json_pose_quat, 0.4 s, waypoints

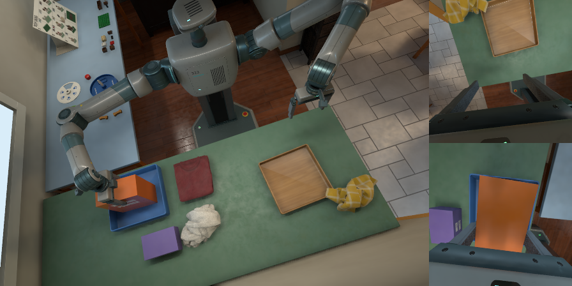R 520 -555 193, 0 0 -100, -100 0 0, 100. L 427 358 297, 0 0 -100, 0 -100 0, 128. Base. Camera 870 -8 1244, -40 -5 -91, 23 96 -16
{"right": {"position": [0.520, -0.555, 0.193], "rotation": [0.001, -0.708, 0.706, 0.000], "gripper": 0.100}, "left": {"position": [0.427, 0.358, 0.297], "rotation": [0.000, -1.000, 0.000, 0.001], "gripper": 0.128}, "base": [0.000, 0.000, 0.000]}

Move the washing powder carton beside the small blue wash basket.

{"right": {"position": [0.520, -0.553, 0.194], "gripper": 0.122}, "left": {"position": [0.425, 0.359, 0.297], "rotation": [-0.001, -1.000, 0.000, 0.001]}}
